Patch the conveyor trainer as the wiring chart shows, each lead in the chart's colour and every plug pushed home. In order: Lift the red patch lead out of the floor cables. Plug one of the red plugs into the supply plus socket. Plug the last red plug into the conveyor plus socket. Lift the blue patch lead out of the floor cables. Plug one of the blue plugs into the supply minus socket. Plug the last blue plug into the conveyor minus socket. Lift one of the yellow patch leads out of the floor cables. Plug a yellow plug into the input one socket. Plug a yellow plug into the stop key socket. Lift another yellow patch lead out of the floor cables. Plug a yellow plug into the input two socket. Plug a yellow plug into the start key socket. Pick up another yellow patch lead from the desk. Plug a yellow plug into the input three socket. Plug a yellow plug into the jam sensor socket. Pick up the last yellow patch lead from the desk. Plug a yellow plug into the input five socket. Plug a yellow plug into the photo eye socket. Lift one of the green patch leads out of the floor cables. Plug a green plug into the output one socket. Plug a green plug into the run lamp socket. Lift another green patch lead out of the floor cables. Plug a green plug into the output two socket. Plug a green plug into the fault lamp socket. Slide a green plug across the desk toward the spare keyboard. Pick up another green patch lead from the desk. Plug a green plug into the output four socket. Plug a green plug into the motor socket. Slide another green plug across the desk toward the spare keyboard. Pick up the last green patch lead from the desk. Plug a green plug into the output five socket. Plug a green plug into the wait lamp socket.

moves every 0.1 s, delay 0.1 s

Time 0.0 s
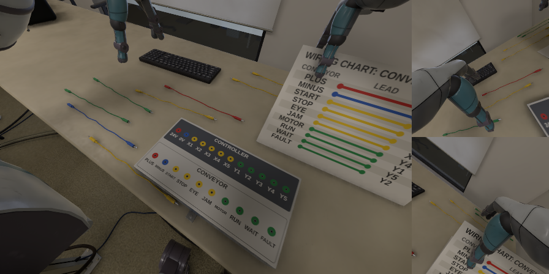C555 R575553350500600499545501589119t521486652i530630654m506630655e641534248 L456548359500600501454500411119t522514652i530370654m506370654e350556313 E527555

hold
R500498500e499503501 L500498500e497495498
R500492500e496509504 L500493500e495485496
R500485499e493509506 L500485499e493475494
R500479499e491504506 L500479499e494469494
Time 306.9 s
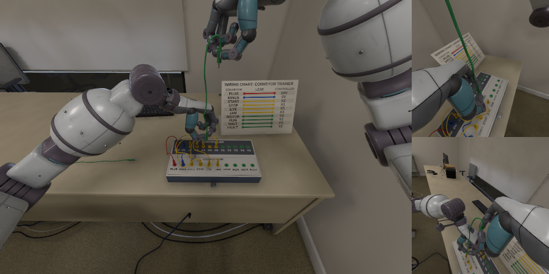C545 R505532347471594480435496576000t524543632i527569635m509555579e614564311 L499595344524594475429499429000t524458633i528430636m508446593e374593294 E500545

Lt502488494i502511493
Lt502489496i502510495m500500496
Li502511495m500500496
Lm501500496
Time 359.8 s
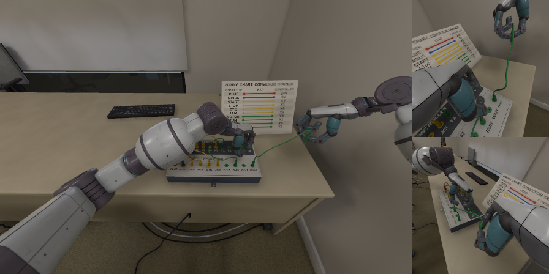C545 R593605350473593475433500574000t525544633i527569635m509556579e655589243 L541623354529593478434503425012t524465633i526419635m509445593e408612302 E500545

R482491513 L486455508
R473487520 L477464510499499500500
R466483526501501500500 L467476512
R460481529 L457487515499498500500
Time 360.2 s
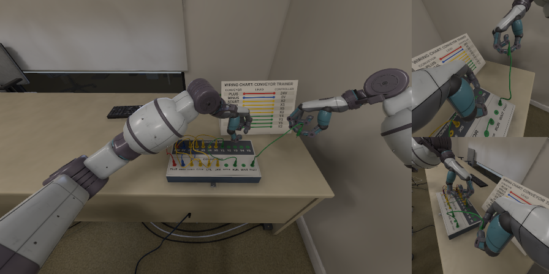C545 R584601357473593475433500574000t525544633i527569635m509556579e651591251 L533606358529593478435503424012t524465633i526419635m509445593e404602308 E500545

R458481528 L451495517499498501500
R456484527501501500500 L448500517498498501500
R454489524502501501500 L448502517498498500500
R452495521 L448501517499497500500e466491483
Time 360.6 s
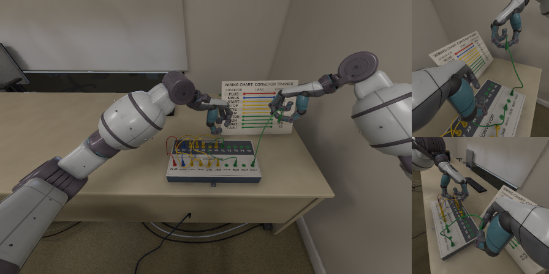C545 R567593368472593476434500575000t525544633i527569635m509556579e642593269 L514604365529593477437501423012t524465633i526419635m509445593e392599304 E500545

R450499517 L448501517
R448503514502501500500 L449501517499498500500
R448508512 L452502515499498500500
R449513508502501501500 L461501513499498501500
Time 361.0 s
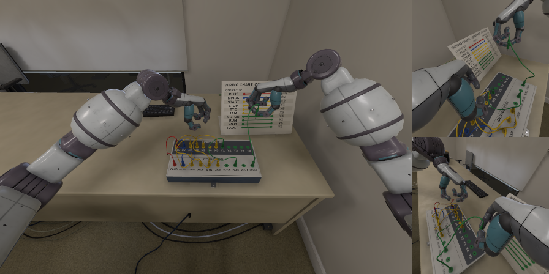C545 R543594376472593478434498575000t525544633i527569635m509556579e628598284 L490604373530593477440500420012t524465633i526419635m509445593e376595295 E500545

R450517504 L472500510
R452522501 L484500505
R456525499501501501500 L493500502500499500500
R466529498
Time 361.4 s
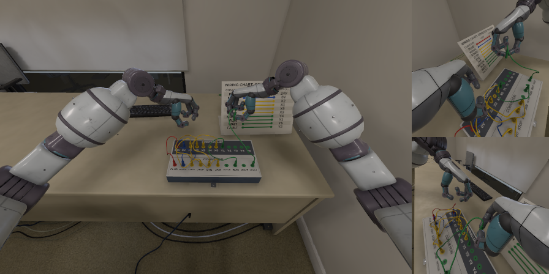C545 R523602377471593479435497576000t525544633i527569635m509556579e617604289 L482605376530593477441499419012t524465633i526419635m509445593e373594293 E500545

R480532498
R498536499501500500500
R514539499
R521540500
